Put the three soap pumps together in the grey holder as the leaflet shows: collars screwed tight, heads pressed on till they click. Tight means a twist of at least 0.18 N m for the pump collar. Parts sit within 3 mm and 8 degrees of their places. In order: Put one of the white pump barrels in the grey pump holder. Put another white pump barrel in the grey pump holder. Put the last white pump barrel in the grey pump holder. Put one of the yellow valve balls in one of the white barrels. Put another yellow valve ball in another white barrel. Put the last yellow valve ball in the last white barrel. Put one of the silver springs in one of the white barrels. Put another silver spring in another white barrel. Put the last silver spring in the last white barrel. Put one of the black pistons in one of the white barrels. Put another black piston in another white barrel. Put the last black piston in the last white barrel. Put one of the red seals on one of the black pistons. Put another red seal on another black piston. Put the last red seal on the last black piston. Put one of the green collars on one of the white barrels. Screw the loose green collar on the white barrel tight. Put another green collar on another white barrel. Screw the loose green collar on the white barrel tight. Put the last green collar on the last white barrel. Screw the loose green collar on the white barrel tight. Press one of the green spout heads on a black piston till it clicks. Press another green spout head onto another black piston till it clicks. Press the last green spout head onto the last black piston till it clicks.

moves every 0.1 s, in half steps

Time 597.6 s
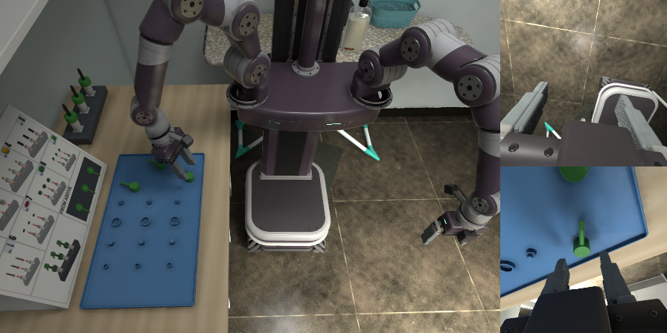C554 R456696389533594489532500595044e467582420 L640721349500600500400500500094e622609388

Re490508490
Re492508492 Le494506494
hold
R502502502
R502516500
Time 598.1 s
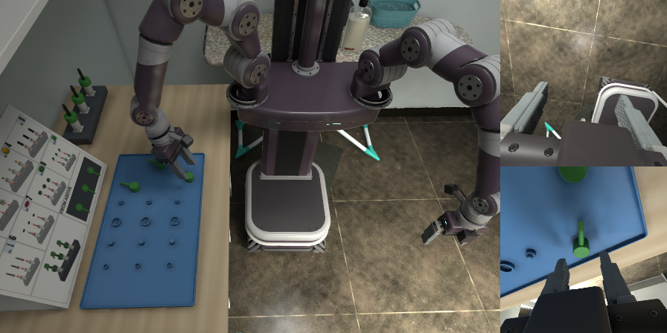C554 R456696390533594489532500595044e467582420 L640721349500600500400500500094e622609388

R502530500500500502500
R502530500 L500502502
R502522502
R502516502
R502512502 L502500502
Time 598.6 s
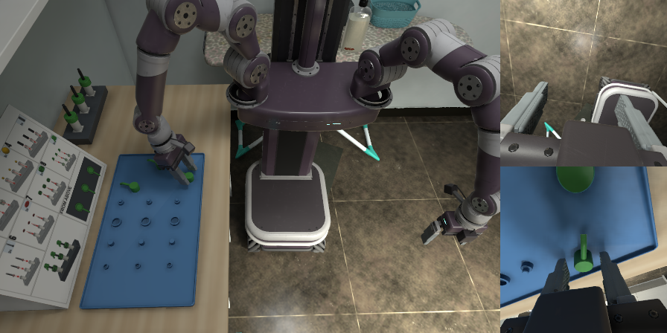C554 R456703389532594489532500595044e463586417 L640721349500600500400500500094e622609388

R502508502
R502506502
hold
hold
R502498502498502500460
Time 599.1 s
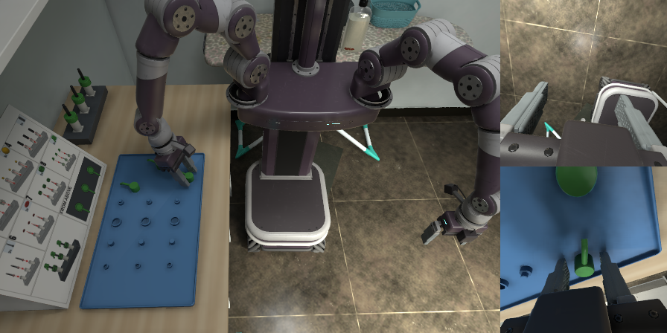C554 R456704389532594489532500595044e463587417 L640721349500600500400500500094e622609388

R502498502498502500460
R502500504500500500460
R502500504500498500490
R502500502500500500490
R502500502500500500490
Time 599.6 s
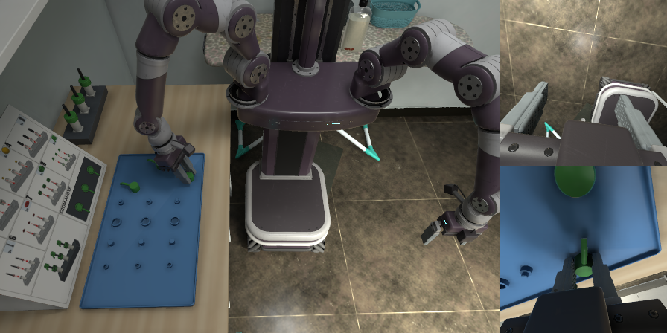C554 R456704389532594489533500595025e463587417 L640721349500600500400500500094e622609388

hold
hold
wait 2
R504488502
R502476504
R490468512500506500500
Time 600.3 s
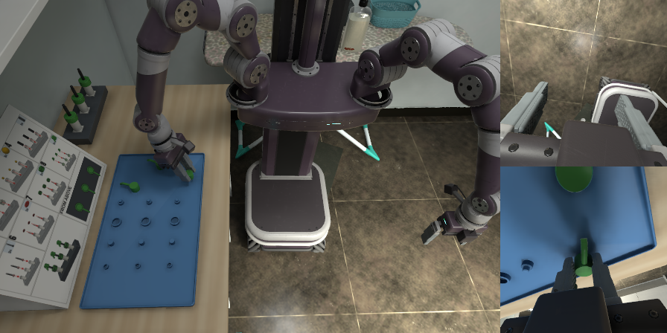C554 R456702389532594489532500595025e464586418 L640721349500600500400500500094e622609388

R476464522500512500500
R455462541500526500500
R431462559500544500500
R417464573502558500500
R409466579502566500500
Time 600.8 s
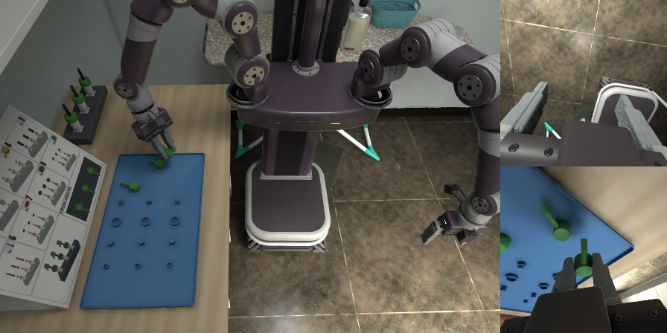C554 R438691404526594476566501575025e463580431 L640721349500600500400500500094e622609388

R407468580502572500500
R405470580502578502500
R405470582502580502500
R403468582502582502500
R403468582502582502500
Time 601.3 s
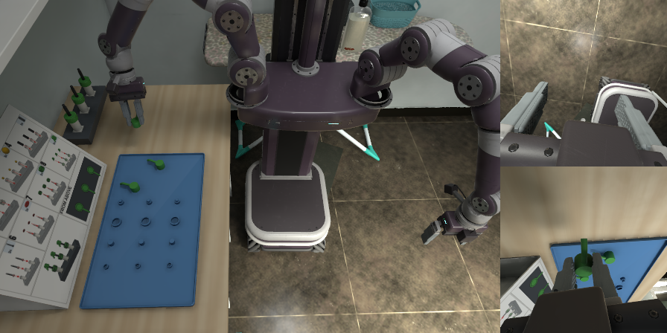C554 R412682426503594465599500510025e460578446 L640721349500600500400500500094e622609388

R405470582502582500500
R407470582502584500500
R407470584502584502500
R403470586502582502500
R401470588500580502500
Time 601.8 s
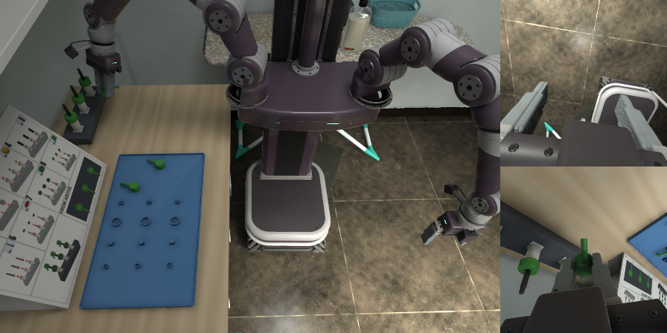C554 R386673449479594473578499437025e456579454 L640721349500600500400500500094e622609388

R403470590500578502500
R407472590502574502500
R413474587502564502500
R421478579502554504500
R439486559502540504500
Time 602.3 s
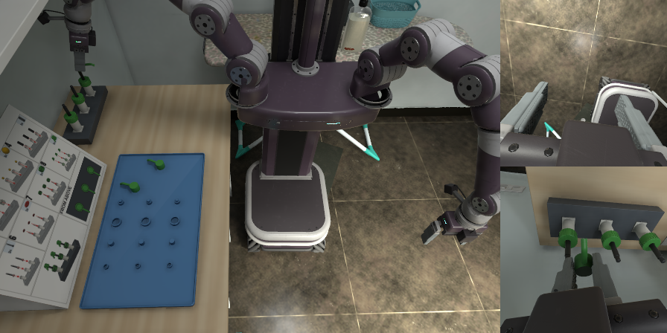C554 R363666471468594490529500404025e446587461 L640721349500600500400500500094e622609388

R459490541502524502500
R480494522502512502500
hold
hold
hold
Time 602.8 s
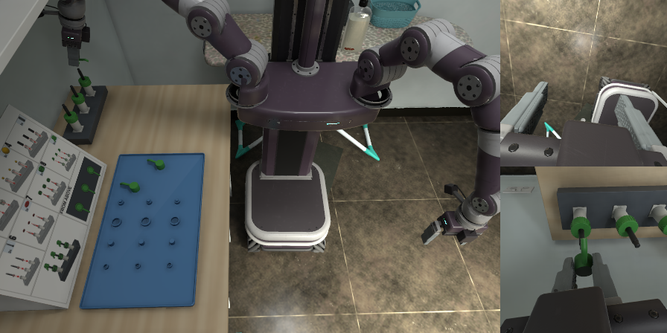C554 R359666475466594493522501402025e443590463 L640721349500600500400500500094e622609388

R504510502498498500500
R504520502498498498500
R502518502
R502512502
R504510502
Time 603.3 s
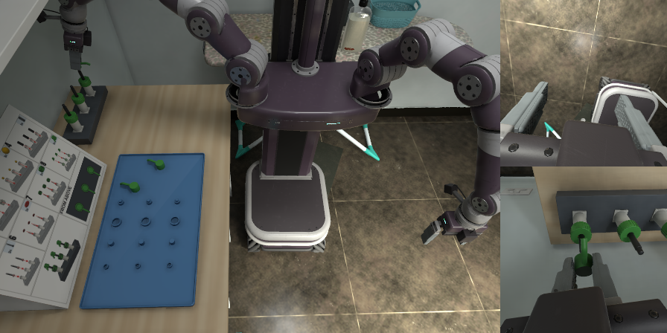C554 R359670475467594492523500403025e442592463 L640721349500600500400500500094e622609388

R504508502
R502508502
R502508502
R502512502
R502518502
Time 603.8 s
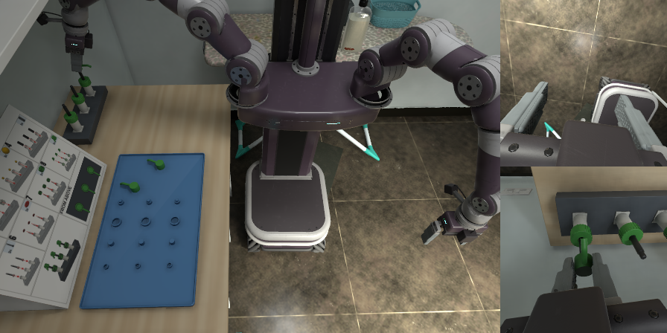C554 R358671475467594493522500403025e441592463 L640721349500600500400500500094e622609388

R502522502
R502526502
hold
R504516500
R504510500
R504504500
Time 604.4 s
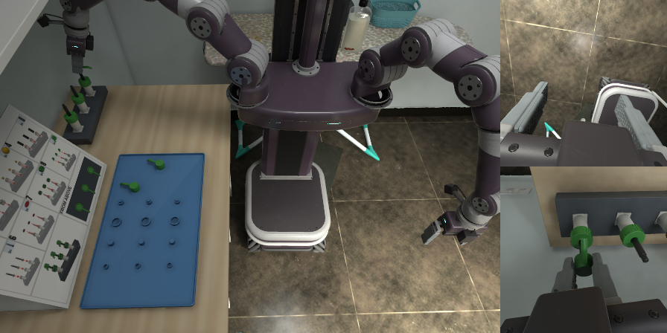C554 R358673475466594493522500403025e441593463 L640721349500600500400500500094e622609388

R502502502
hold
R504502502
hold
hold
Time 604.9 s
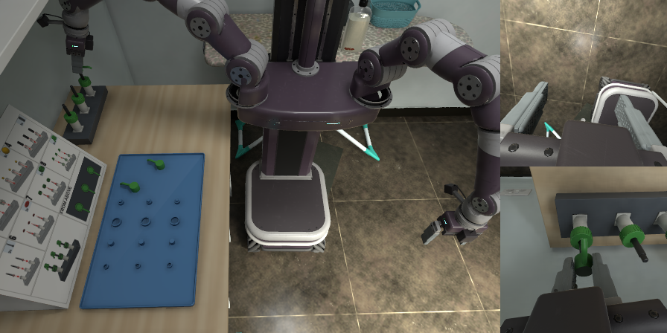C554 R358673475467594493522500403025e441593463 L640721349500600500400500500094e622609388

R502502502500500500517
hold
hold
hold
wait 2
R522486502498494500500
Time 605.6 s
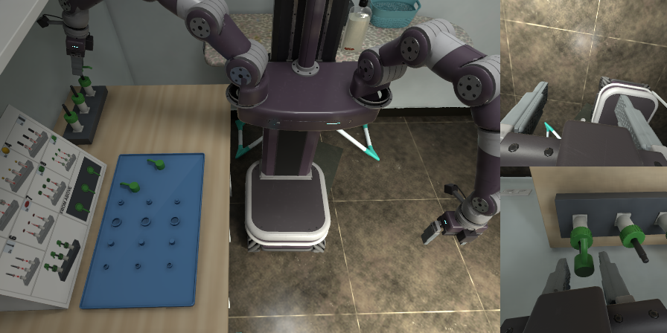C554 R358673475467594493522500403042e441593463 L640721349500600500400500500094e622609388

R542472501498486500500
R564470485500474500500
R579480463500460500500
R589498435500442500500
R593514414498428500500
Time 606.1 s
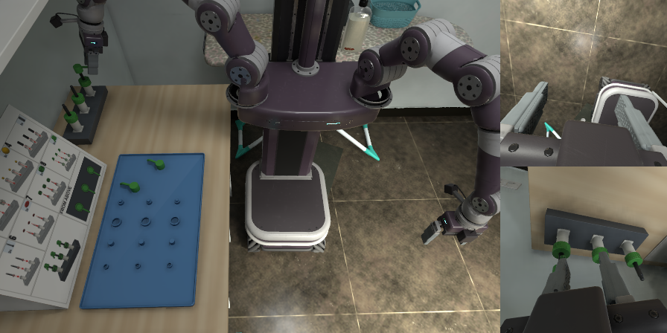C554 R376668466470594483552501415042e453582460 L640721349500600500400500500094e622609388

R590524407498420500500
R583530409498416498500
R577532415498414498500
R571532421498414498500
R567530427498414498500
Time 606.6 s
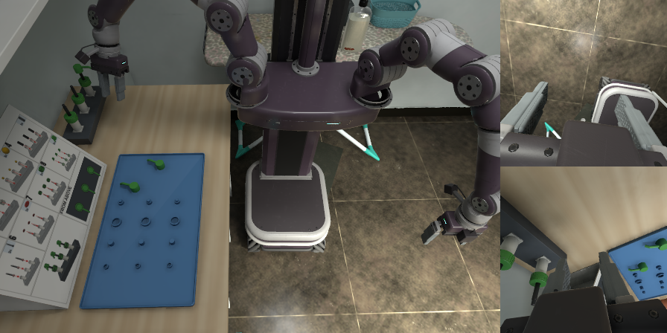C554 R397676442491594467597501476042e457579454 L640721349500600500400500500094e622609388

R565530429498414498500
R565532431498414498500
R561530433498414500500
R561530435498414500500
R563530437500414500500
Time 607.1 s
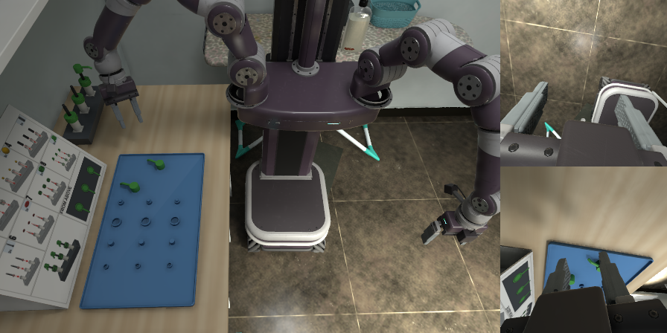C554 R411684425516594470588501547042e454582444 L640721349500600500400500500094e622609388

R561530437500414498500
R559530437498416498500
R559530439498420500500
R557530443500428500500
R545524455500446500500
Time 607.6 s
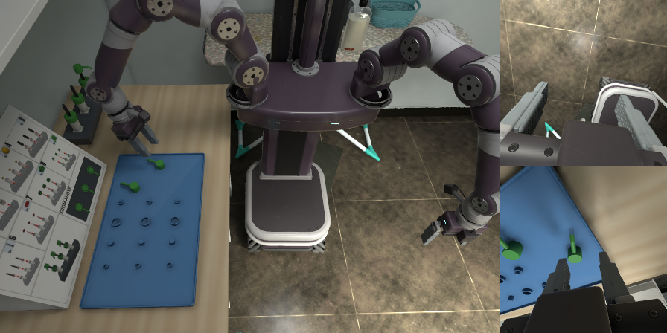C554 R428693405533594493522500597042e453586428 L640721349500600500400500500094e622609388

R531516468498464500500
R516506484498482500500
hold
hold
R502500502
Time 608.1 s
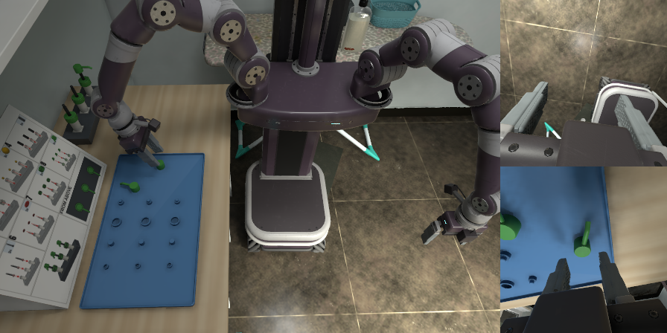C554 R432695401534594498505500600042e453588423 L640721349500600500400500500094e622609388

R502502502
R504518502
R504532500
R504530500
R502522502
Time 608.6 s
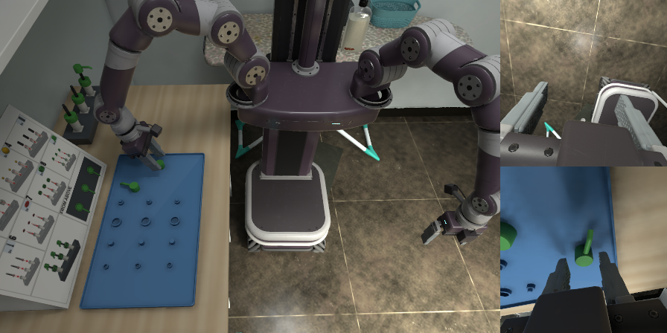C554 R432701400534594498506500600042e451591422 L640721349500600500400500500094e622609388

R502516504
R502514504
R502510502
hold
R502500502
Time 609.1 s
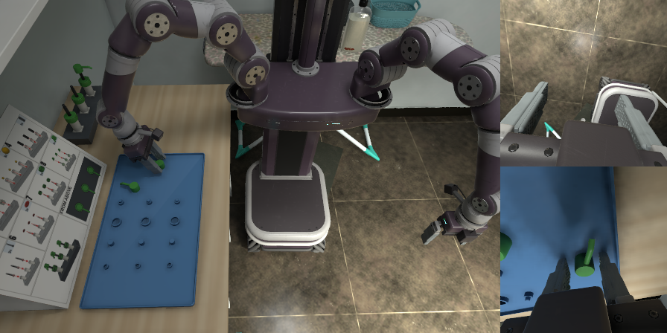C554 R432704400534594498506500600042e449593421 L640721349500600500400500500094e622609388

R502500502500500500460
R502500502500500500460
R502500502500500500470
hold
R502498502
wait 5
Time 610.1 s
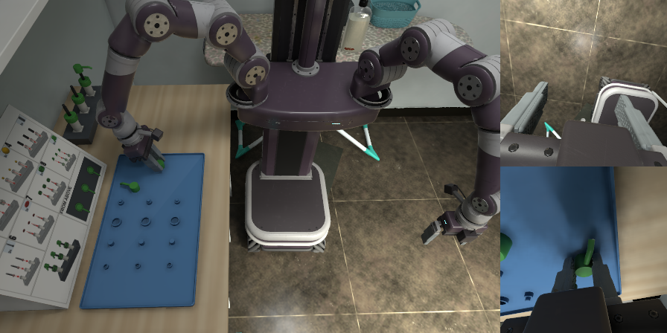C554 R432704400534594498506500600025e449593421 L640721349500600500400500500094e622609388

R502488502
R500474504498502502500
R490464512500512502500
R478458522500526500500
R455454533500548498500
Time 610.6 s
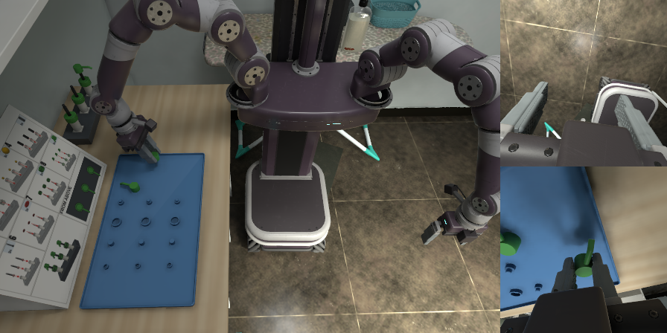C554 R429697403533594494516500599025e452589425 L640721349500600500400500500094e622609388

R435456545500566500500
R427460551500576500500
R429464549500582500500
R431466549502582502500
R431466549502582502500
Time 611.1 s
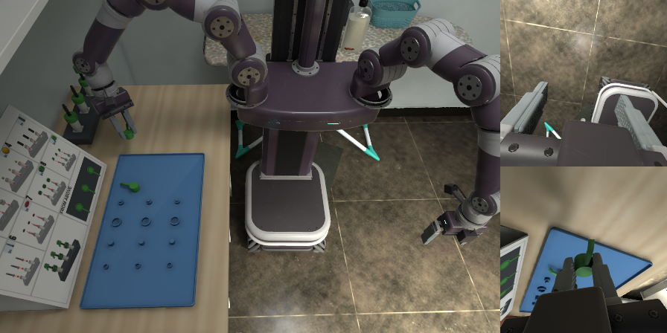C554 R408685417519594472582500557025e450585439 L640721349500600500400500500094e622609388

R433466549500582502500
R433468549500582500500
R429468549500582500500
R429470549502582502500
R429468553502584502500
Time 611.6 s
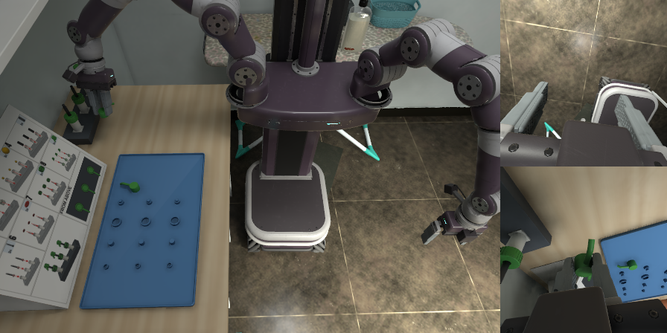C554 R390677429497594467599500489025e451583448 L640721349500600500400500500094e622609388

R429466555500584502500
R427468561500582502500
R423470565500580500500
R419472567500578502500
R423476565502570502500
